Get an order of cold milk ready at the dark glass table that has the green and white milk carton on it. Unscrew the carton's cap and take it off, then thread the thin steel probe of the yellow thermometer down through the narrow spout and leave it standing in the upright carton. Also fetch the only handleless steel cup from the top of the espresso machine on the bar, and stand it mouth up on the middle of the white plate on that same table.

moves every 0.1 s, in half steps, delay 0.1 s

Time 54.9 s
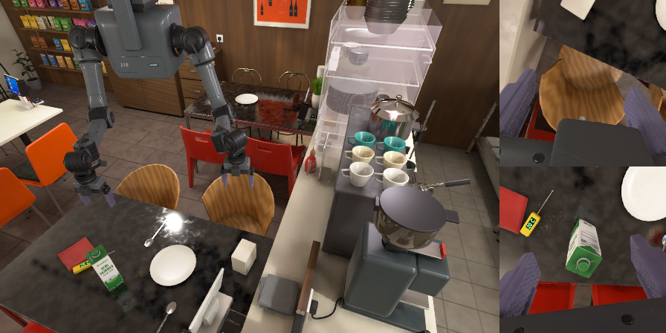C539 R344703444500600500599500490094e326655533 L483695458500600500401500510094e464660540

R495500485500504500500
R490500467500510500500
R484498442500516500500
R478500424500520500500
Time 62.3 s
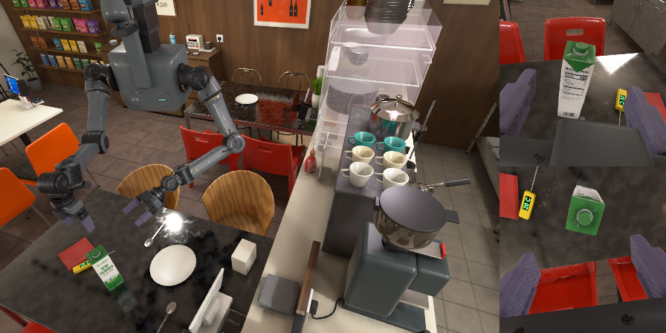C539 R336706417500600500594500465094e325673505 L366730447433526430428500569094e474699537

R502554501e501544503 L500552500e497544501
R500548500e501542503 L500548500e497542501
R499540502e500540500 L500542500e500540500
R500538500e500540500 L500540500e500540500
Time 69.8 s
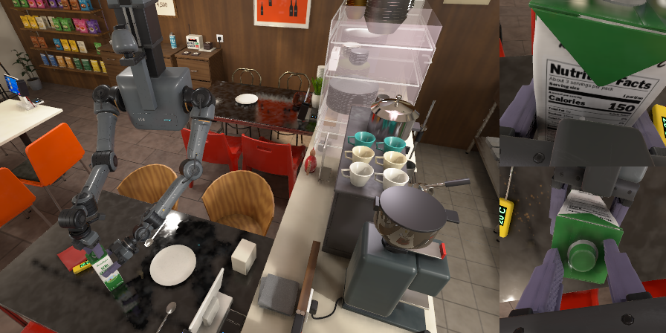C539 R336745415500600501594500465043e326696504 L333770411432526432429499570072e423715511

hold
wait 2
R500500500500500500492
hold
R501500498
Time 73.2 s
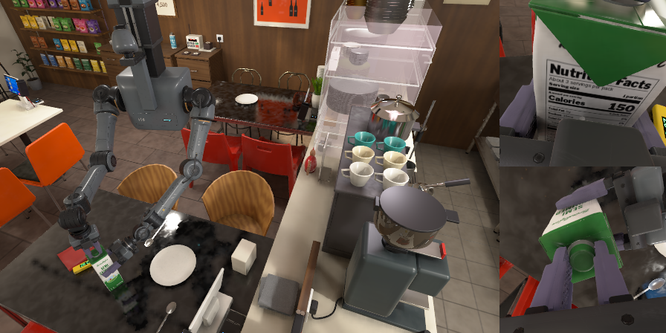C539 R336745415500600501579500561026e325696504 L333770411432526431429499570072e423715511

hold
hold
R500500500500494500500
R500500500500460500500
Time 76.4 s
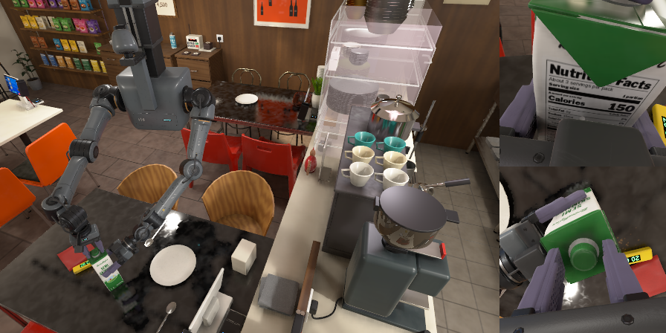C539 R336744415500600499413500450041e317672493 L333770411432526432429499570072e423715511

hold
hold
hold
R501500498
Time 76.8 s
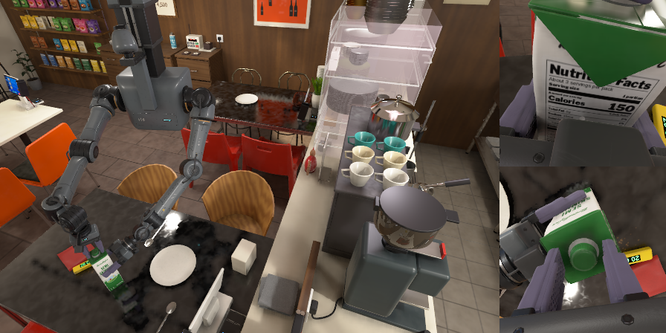C539 R336744415500600499413500450041e317672493 L333770411432526432429499570072e423715511

hold
hold
hold
R500500500500530500500
R500500500500580500500
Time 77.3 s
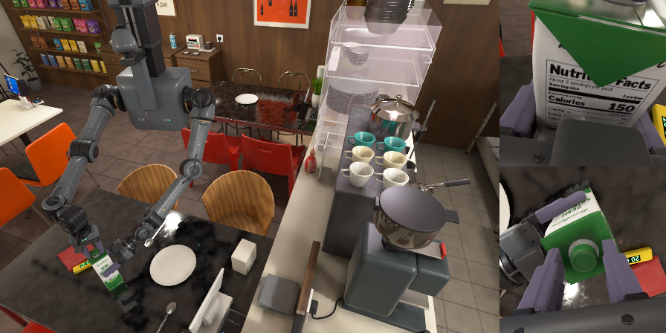C539 R336744415500600499413499450041e318672493 L333770411432526432429499570072e423715511

R497500501500608500500
R497500501500616500500
R499502502500616500500
R500500500500616500500
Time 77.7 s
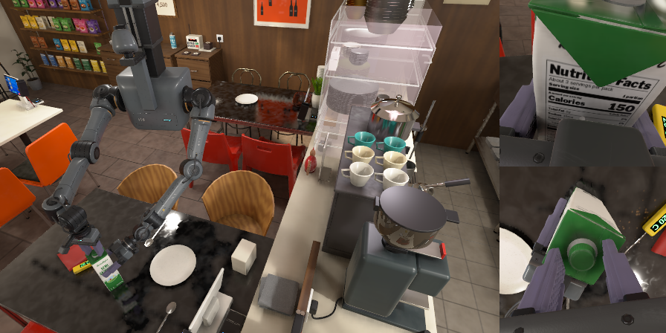C539 R336744415499600499402500521041e317675494 L333770411432526432429499570072e423715511

R500502500502616501500
R501500498502616501500
R503500499500616500500
R500500500500616500500
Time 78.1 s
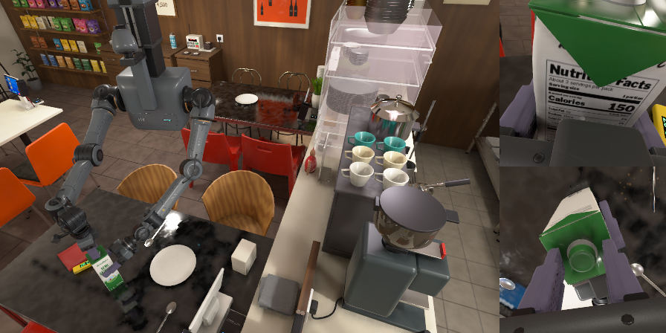C539 R336744415500600501466499594041e319683497 L333770411432526432429499570072e423715511

R499502502500616500500
R500502500499612502500
R502502501501608503500
R500500500500604500500
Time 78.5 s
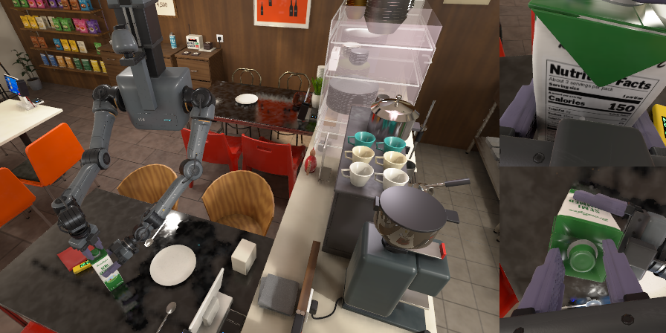C539 R336744415500600501542499591041e322690500 L333770411432526432429499570072e423715511

R500500500500586500500
R500500500500546500500
hold
R501500498500502500500
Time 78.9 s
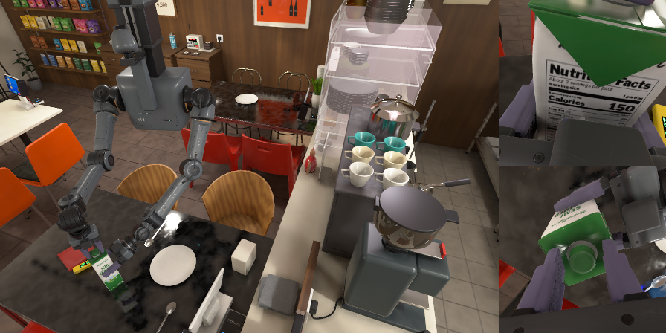C539 R336744415501600501587499550041e324694503 L333770411432526432429499570072e423715511

hold
hold
R500500500500498500492
hold
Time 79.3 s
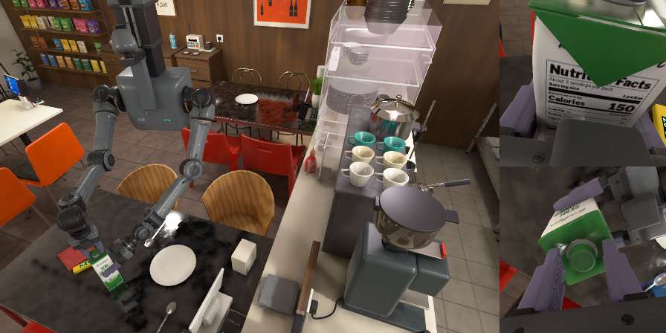C539 R336744415501600501587498549041e324694503 L333770411432526432429499570072e423715511

hold
R500500500500500500492
R500500500500500500492
R500500500500500500492
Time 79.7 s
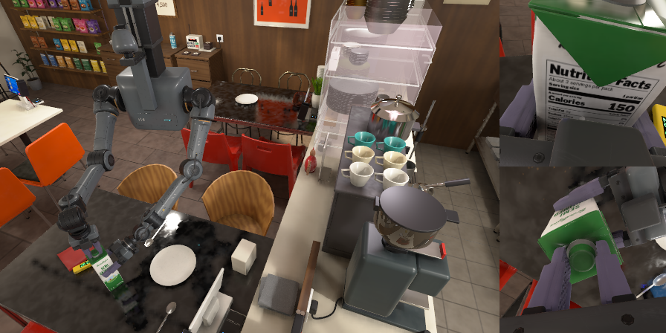C539 R336744415501600501587498550027e324694503 L333770411432526432429499570072e423715511

R500500500
hold
R500500500499500502492
hold
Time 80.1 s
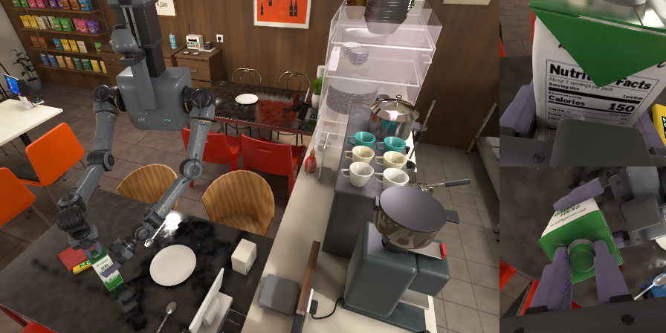C539 R336744415501600501587498550026e324694503 L333770411432526432429499570072e423715511

R500500500500500500500
hold
hold
R500500500500488500500
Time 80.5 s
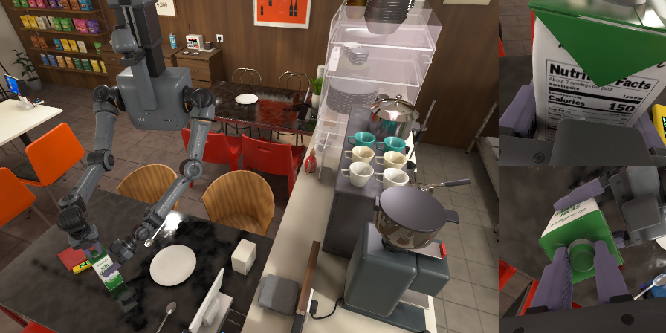C539 R336744415501600501587499550026e324694503 L333770411432526432429499570072e423715511

R500500500500452500500
R500500500500416500500
R500500500500402500500
R500500500500396500500
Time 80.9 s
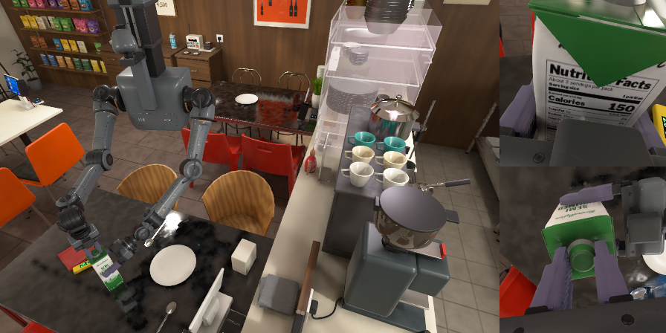C539 R336744415500600502556499583026e322690500 L333770411432526432429499570072e423715511

R500500500498394499500
R499500502498392499500
R499500502500392500500
R500500500500392500500
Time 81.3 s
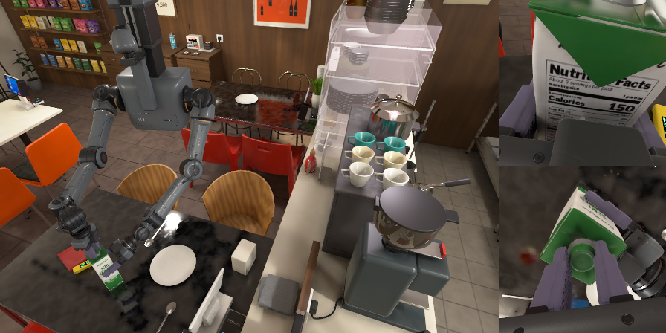C539 R336744415499600500488499599026e320685498 L333770411432526432429499570072e423715511

R500500500500394500500
R499498502500394500500
R499498502500392500500
R500500500500392500500
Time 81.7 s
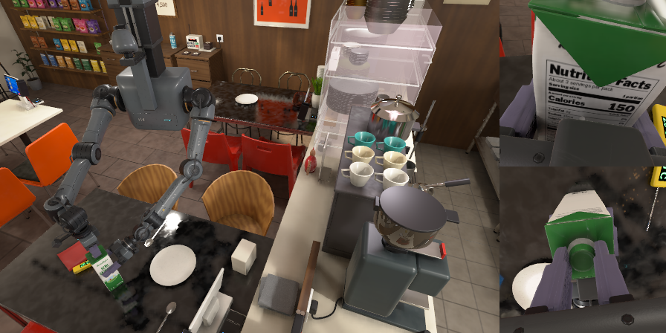C539 R336744415499600500418499558026e318676494 L333770411432526432429499570072e423715511

R498500499500392500500
R498498499500392500500
R498498499500398500500
R500500500500434500500
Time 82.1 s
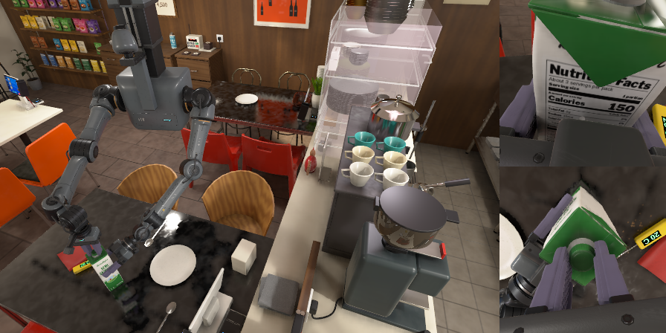C539 R336744415499600499402499478026e318671493 L333770411432526432429499570072e423715511

R500500500500476500500
hold
hold
R500498500500500500500
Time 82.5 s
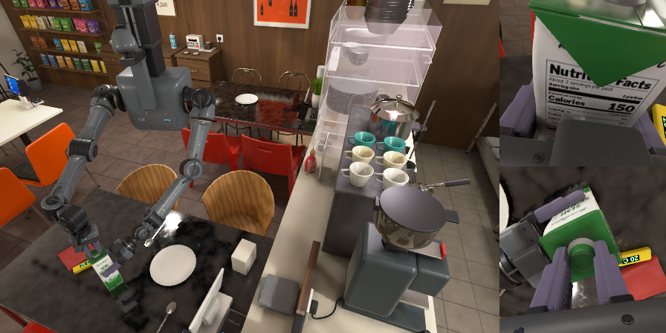C539 R336744415500600499413499450026e318670493 L333770411432526432429499570072e423715511

R500496500e499508502
hold
hold
hold
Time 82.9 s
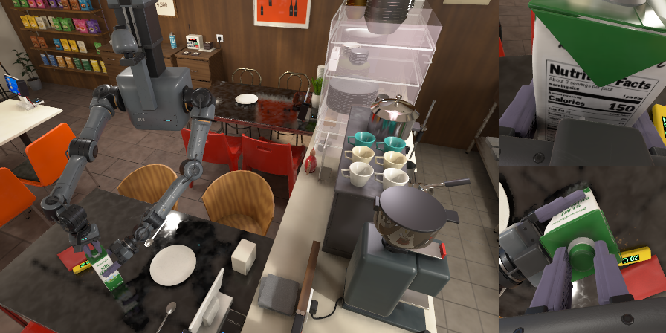C539 R336743415500600499413499450026e317671493 L333770411432526432429499570072e423715511

hold
hold
R500498500
hold
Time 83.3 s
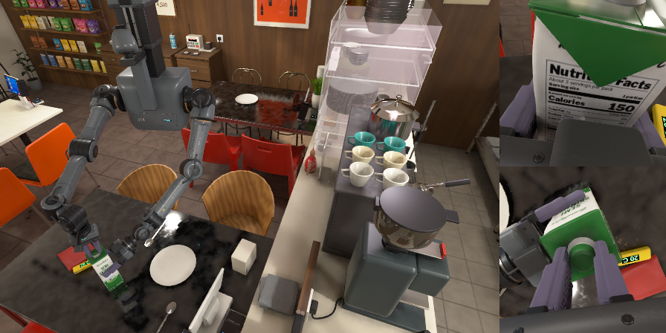C539 R336743415500600499413499450026e317671493 L333770411432526432429499570072e423715511

R500498500
R500498500
hold
R500498500
hold
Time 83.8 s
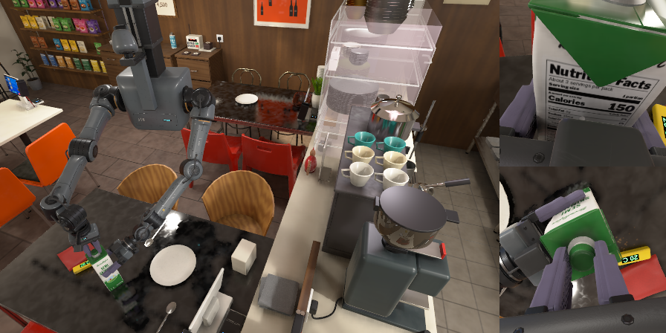C539 R336743415500600499413499450026e317671493 L333770411432526432429499570072e423715511

hold
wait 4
R500490500500500500490
R500482500
R500476500500504500500
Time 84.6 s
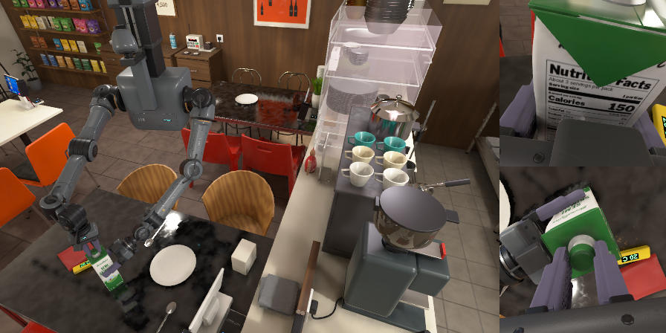C539 R336741415500600499413499450026e317670493 L333770411432526432429499570072e423715511

R497476501500508500500
R496480505500514500500
R495486507502520501500
R495488507503520499500
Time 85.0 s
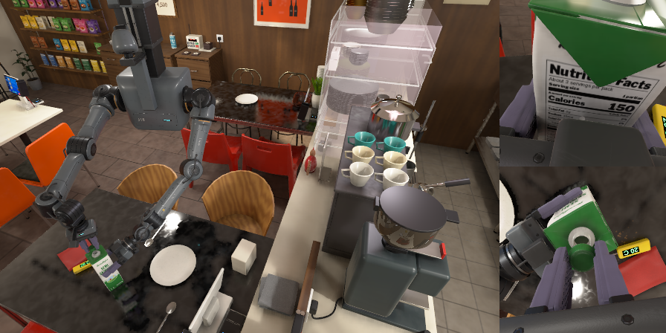C539 R335736416499600499409499460026e317667492 L333770411432526432429499570072e423715511

R497488508501520498500
R495488507500522500500
R495488509502520501500
R495488509502520501500
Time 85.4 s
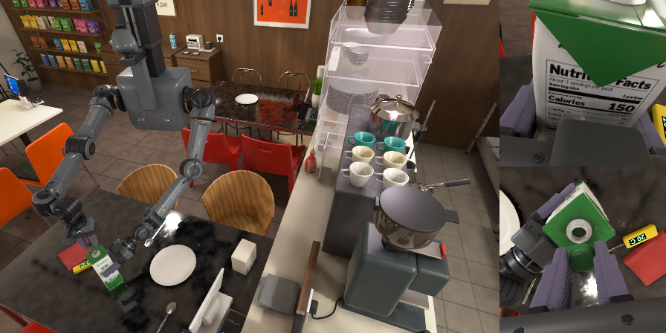C539 R334734417500600499404500473026e316667492 L333770411432526432429499570072e423715511

R497488508500520500500
R502488505500518500500e502524505
R498490506500516500500e505544510
R495496507502512501500e509538510
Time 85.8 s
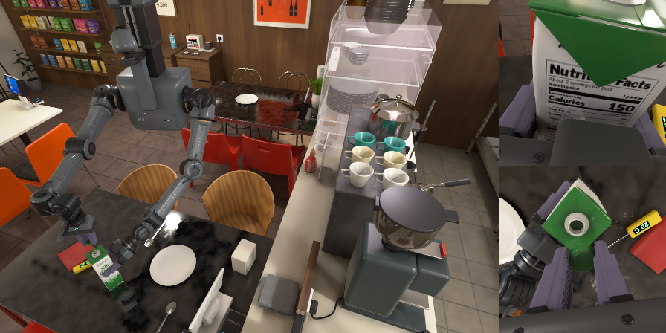C539 R334731419500600500401500487026e316668492 L333770411432526432429499570072e423715511

R495498502502508501500e508526507
hold
R499500502500502500500
hold
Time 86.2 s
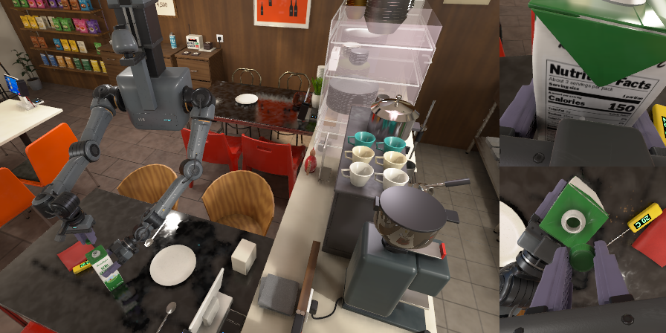C539 R333731419500600500400500492026e318674494 L333770411432526432429499570072e423715511

hold
hold
R501500498e509518505
Re519534511
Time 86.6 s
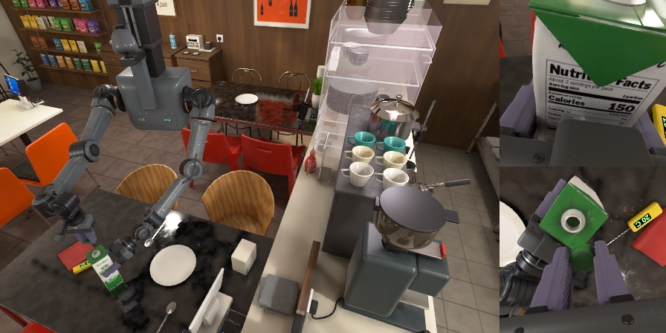C539 R333730419500600500400500493026e318674494 L333770411432526432429499570072e423715511

Re526542516
Re526544517
R499502502e523540519
Re519538517
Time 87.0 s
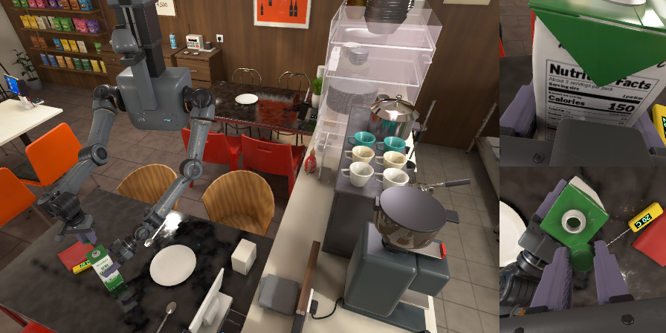C539 R333731419500600500400500493026e323682497 L333770411432526432429499570072e423715511

R495504502500502500500
R488508509500506500500
R477512517499512502500e513552530
R467522527499518502500e514578550
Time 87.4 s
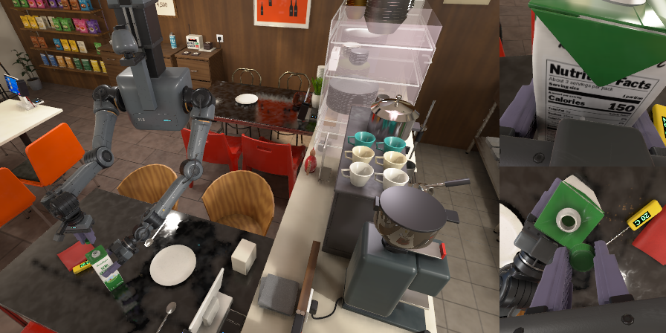C539 R330732421500600500400500498026e326692502 L333770411432526432429499570072e423715511

R461526533498522499500e503576552
R453530538498526499500e495568551
R451536542500528500500e489560549
R453542545500528500500e487554549
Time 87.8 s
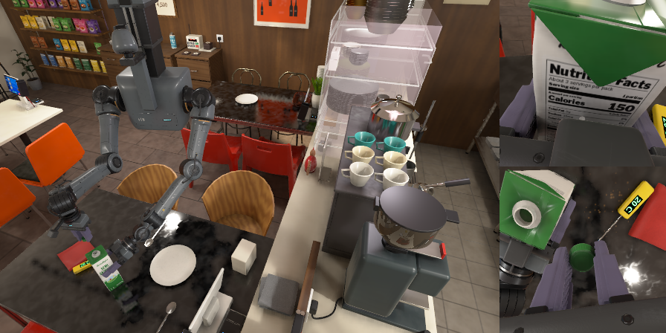C539 R322738429500600499401500515026e327704510 L333770411432526432429499570072e423715511

R461548546499528502500
R471558547500528500500
R478564550500526500500
R480564552500526500500
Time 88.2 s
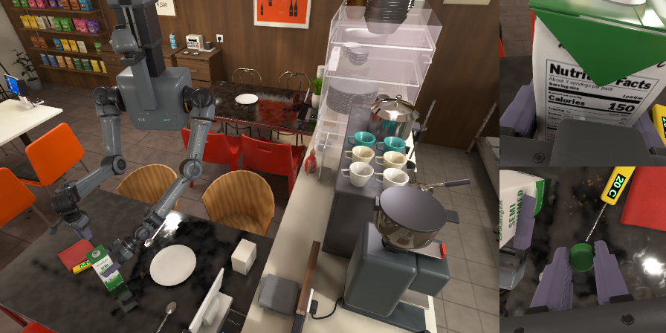C539 R314749439500600499406501535026e324716522 L333770411432526432429499570072e423715511

R481566553502526501500
R482568551502526501500
R485566550500526500500
R490566552500526500500
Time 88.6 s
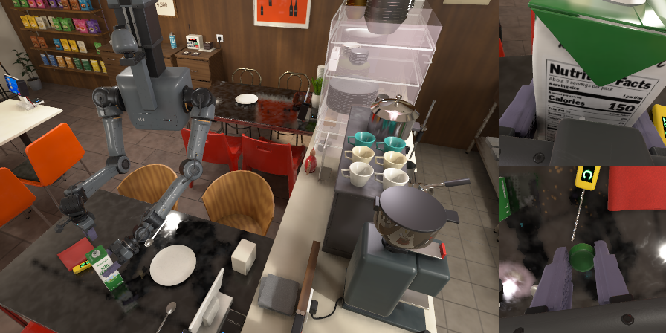C539 R310766452500600500417500556026e322726537 L333770411432526432429499570072e423715511

R499568552500526500500
R503566552500528500500
R508566549500528500500
R509568548498526499500
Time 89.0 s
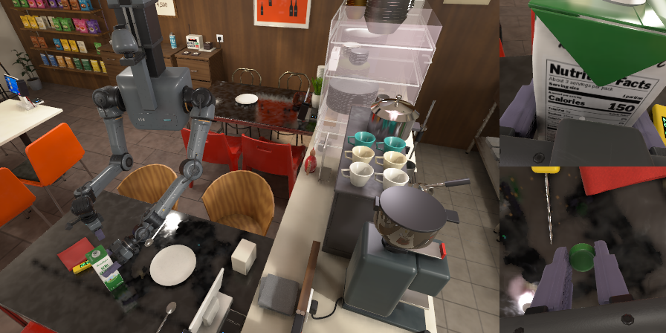C539 R310779462500600500429500570026e320730548 L333770411432526432429499570072e423715511

R506568542498524499500
R504564531500518500500
R504554518500510500500
R503538510500506500500
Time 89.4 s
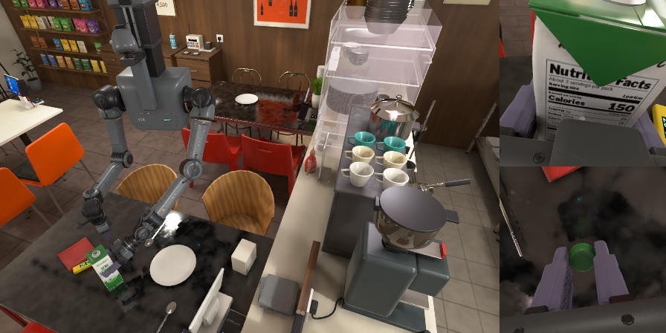C539 R312795471499600499441500581026e315733559 L333770411432526432429499570072e423715511

R502524505
hold
hold
hold
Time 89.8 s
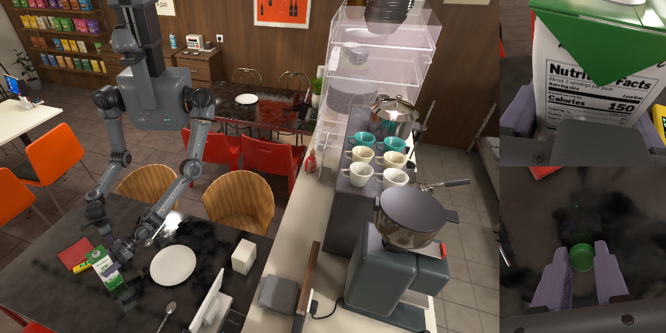C539 R312798471499600499442500582026e314733559 L333770411432526432429499570072e423715511

R500500500
R500502500
R500504500
R500506500
R500506500
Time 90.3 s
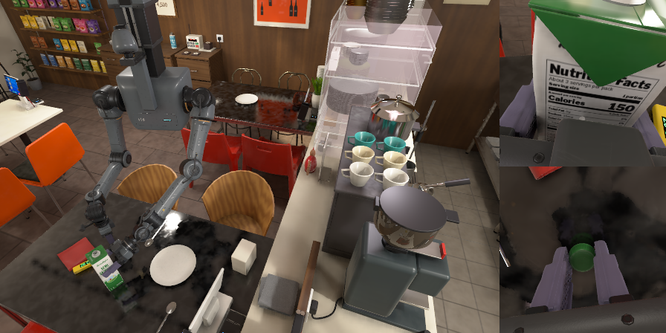C539 R312799471499600499442500582026e313733559 L333770411432526432429499570072e423715511

R500506500
R500506500
hold
R500502500
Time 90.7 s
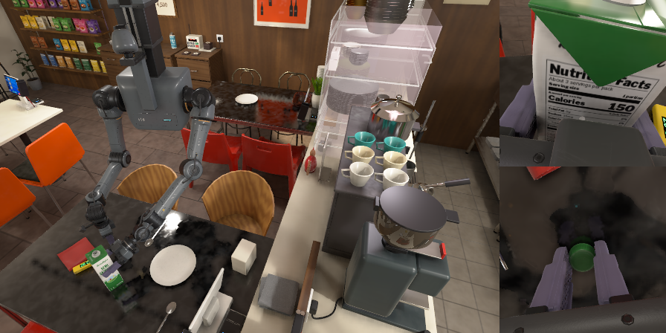C539 R312800471499600500442500582026e313733559 L333770411432526432429499570072e423715511

R500504500
hold
R500502500
R500502500
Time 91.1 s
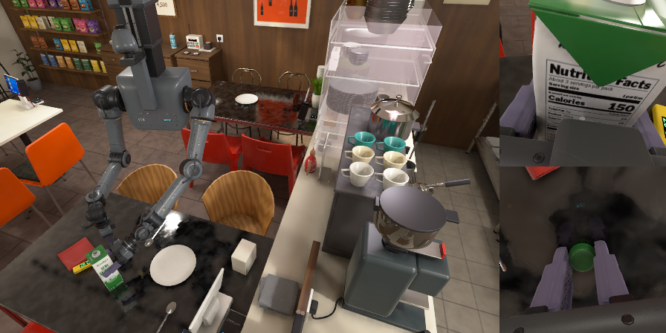C539 R312801471499600499442500582026e313733559 L333770411432526432429499570072e423715511

R500504500
R500504500
R500500500
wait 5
R500500500500500500518
hold
hold
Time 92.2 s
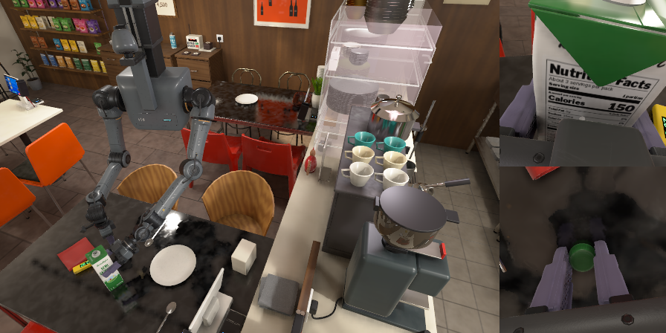C539 R312801471499600499442500582026e312733559 L333770411432526432429499570072e423715511

hold
hold
hold
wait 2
R500488500
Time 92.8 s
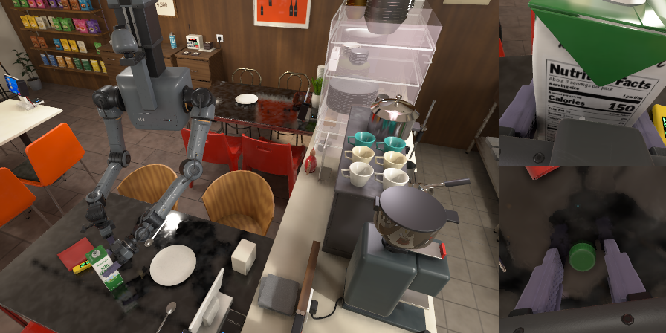C539 R312801471499600500442500582044e312733559 L333770411432526432429499570072e423715511

R498474499
R496460494
R492452487
R480460461
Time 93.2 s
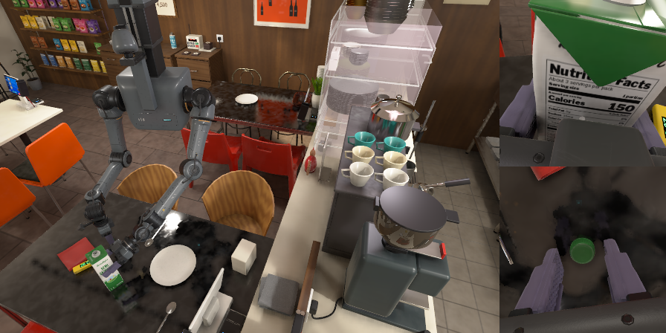C539 R312796471500600499442500582044e315733559 L333770411432526432429499570072e423715511

R469474438501502498500
R460482427
R461488425
R461490423
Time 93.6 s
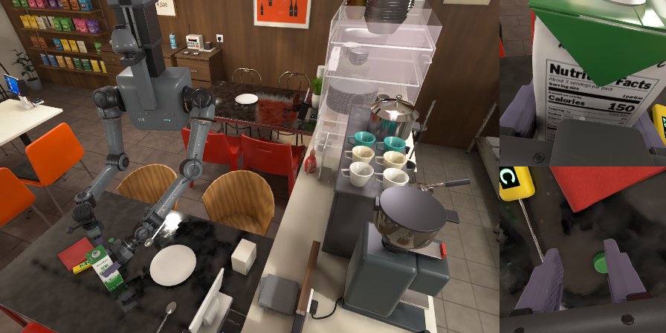C539 R304789457500600500443500582044e312728543 L333770411432526431429499570072e423715511

R461490423
R467498431
R474506442
R481510457
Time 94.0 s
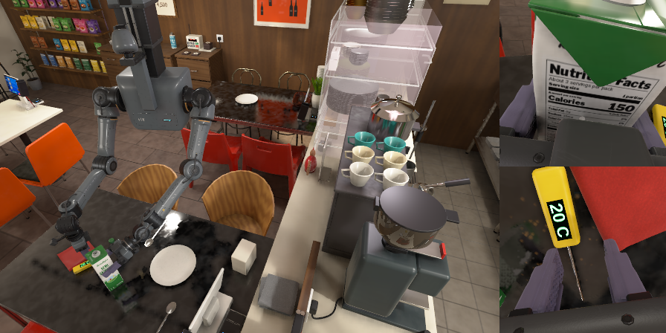C539 R297788441500600500443500582044e305718526 L333770411432526431429499570072e423715511

R487510472
R494506487
hold
R500500500
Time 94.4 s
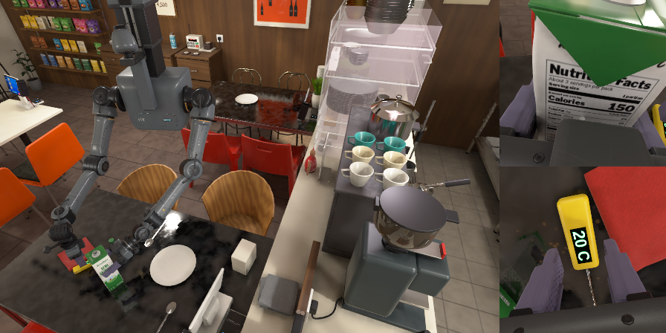C539 R294790436500600500443500582044e303714522 L333770411432526431429499570072e423715511

hold
R500502500
R503512499
R504520499
R504528499
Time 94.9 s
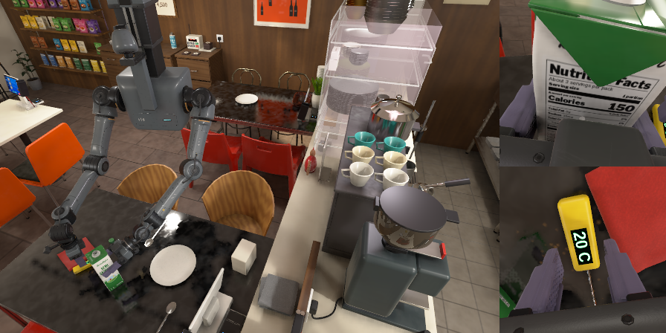C539 R295792436500600500443500582044e303714521 L333770411432526432429499570072e423715511

R503530499
R503528499
R502524501
R500516500
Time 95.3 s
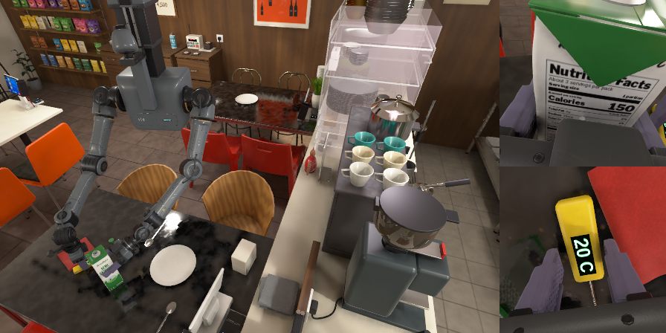C539 R295797436500600500443500582044e302712519 L333770411432526431429499570072e423715511

R500510500
hold
hold
R500500500500500500494
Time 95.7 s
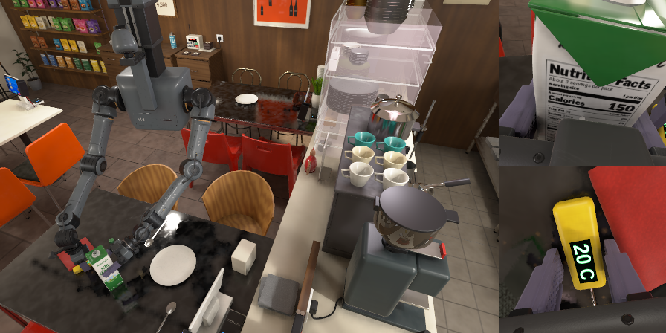C539 R295800435500600500443500582044e302711518 L333770411432526432429499570072e423715511

hold
R500500500500500500494
hold
R500500500500500500494
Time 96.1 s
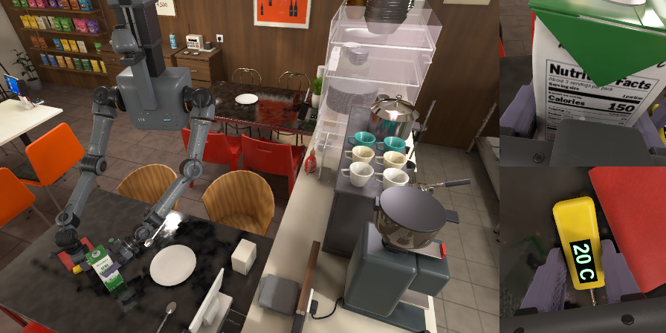C539 R295800436500600500443500582038e302711518 L333770411432526432429499570072e423715511

hold
R498500499500500500494
hold
R500500500500500500494
hold
R500500500500500500494
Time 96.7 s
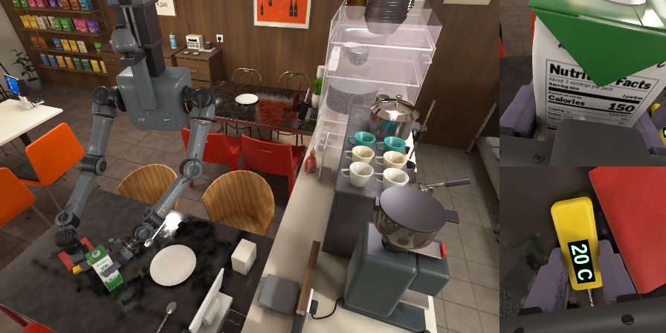C539 R295800435500600500443501582033e302711518 L333770411432526432429499570072e423715511

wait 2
R500486500
R500470500
R498454499
R498444499497498501500
